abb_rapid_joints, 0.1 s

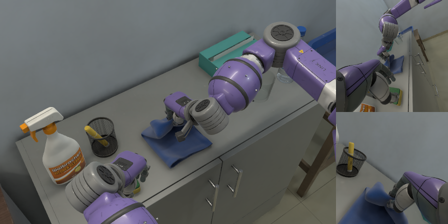R joints 121 54 -104 118 41 -101 108, 531 -284 90, 18 -21 -96, 69 -68 27, 1, tips 14 33 124, 22 48 125, 3 50 127, -12 47 121. L joints 116 19 -79 60 120 -78 -62, 564 -15 160, 4 -8 -100, 21 98 -7, 31, tips 15 -24 124, 24 -70 125, 6 -70 125, -10 -40 66. Torso joints 455. Camera 392 351 889, 15 -63 -76, -98 -21 -2
T_ROB_R: MoveAbsJ [120.9,53.5,-103.5,118.3,41.1,-100.5,107.6], vmax, fine, tool0;
T_ROB_R: g_MoveTo 1.2;
T_ROB_R: Set_thumb [13.8,32.8,124.4];
T_ROB_R: Set_index [21.6,48.3,125.0];
T_ROB_R: Set_middle [3.3,49.5,127.0];
T_ROB_R: Set_ring [-12.3,47.3,121.4];
T_ROB_L: MoveAbsJ [116.0,18.6,-79.0,60.3,120.3,-78.2,-61.5], vmax, fine, tool0;
T_ROB_L: g_MoveTo 31.4;
T_ROB_L: Set_thumb [14.9,-23.5,124.2];
T_ROB_L: Set_index [23.7,-69.7,125.1];
T_ROB_L: Set_middle [6.2,-70.1,124.8];
T_ROB_L: Set_ring [-9.9,-40.3,66.3];
Set_torso [454.8];

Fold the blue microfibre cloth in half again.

T_ROB_R: MoveAbsJ [117.8,51.1,-106.5,123.6,36.9,-105.2,115.6], vmax, fine, tool0;
T_ROB_R: g_MoveTo 0.0;
T_ROB_R: Set_thumb [20.9,76.2,102.2];
T_ROB_R: Set_index [17.2,23.1,111.2];
T_ROB_R: Set_middle [5.6,33.9,117.9];
T_ROB_R: Set_ring [-12.2,47.1,121.3];
T_ROB_L: MoveAbsJ [116.3,18.6,-79.0,60.5,120.3,-78.2,-61.3], vmax, fine, tool0;
T_ROB_L: g_MoveTo 31.8;
T_ROB_L: Set_thumb [14.9,-23.1,124.5];
T_ROB_L: Set_middle [6.2,-70.0,124.7];
T_ROB_L: Set_ring [-9.9,-40.3,65.5];
Set_torso [453.7];
